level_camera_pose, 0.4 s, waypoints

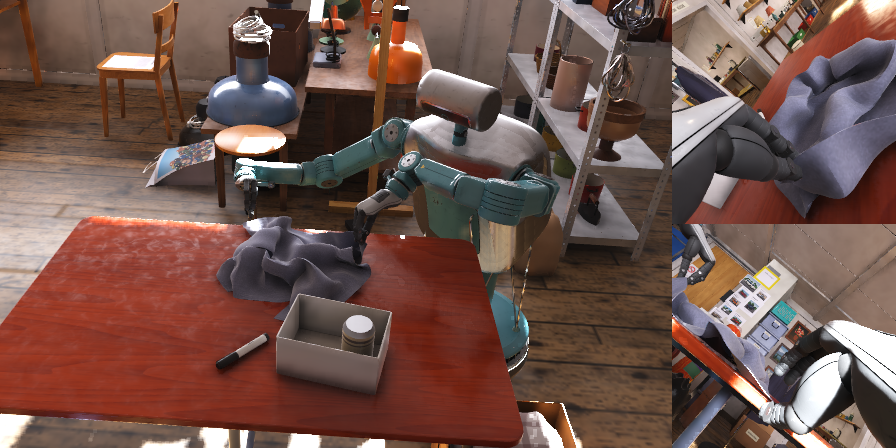R -206 929 1586, 11 53 -84, 7 -85 -53, 34, tips 15 23 124, 21 71 125, 4 71 125. L 104 856 1343, -21 97 -16, 76 26 59, 0, tips 15 -40 126, 22 -53 126, 4 -52 127. Camera 1684, 2 52 85, 100 -5 0
R448732646511553416507415447034t500500500i500500500m500500500 L526714586479597484576526559000t500500500i500500500m500500500

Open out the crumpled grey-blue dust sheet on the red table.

R450734636511553416507415447038t500498500i500501500m500501500 L526714586480597484577526559000t502479493i498512496m501508496
